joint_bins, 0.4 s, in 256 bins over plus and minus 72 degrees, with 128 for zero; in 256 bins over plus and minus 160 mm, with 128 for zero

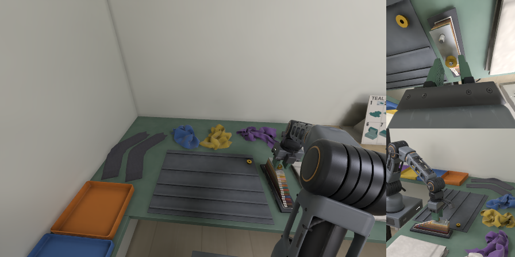R joints 21 22 96 0 62 -19, 495 -166 113, 0 0 -100, -3 -100 0, 33. Torso joints 405. Base. Camera 27 176 628, 80 9 -60, 11 -99 0

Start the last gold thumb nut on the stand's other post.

118 126 127 128 131 134 100 128 128 128 128
